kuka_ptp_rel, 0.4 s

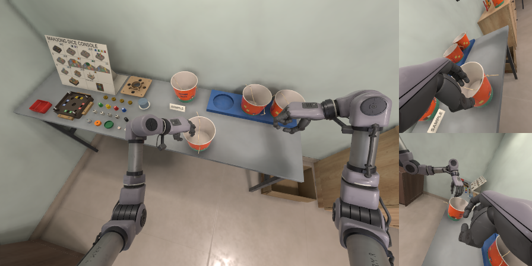R joints 33 39 100 94 -102 -29, 501 -301 1105, -14 31 -94, 42 88 23, 5, tips 16 32 108, 22 61 110, 5 43 74, -11 40 66, -27 37 59. L joints 24 2 88 -140 88 125, 539 64 969, 7 -12 -99, -46 88 -14, 38, tips 15 -20 124, 23 -73 126, 5 -73 125, -13 -74 122, -34 -74 110. Torso joints 501. Base. Head 0 62. Camera 224 0 1596, 47 0 -88, 0 -100 0

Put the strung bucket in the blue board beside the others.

R: GRIP(5.0)
L: PTP_REL {A1 -1.41, A2 -0.36, A3 -2.49, A4 -0.21, A5 -3.03, A6 -2.47}
L: GRIP(38.4)
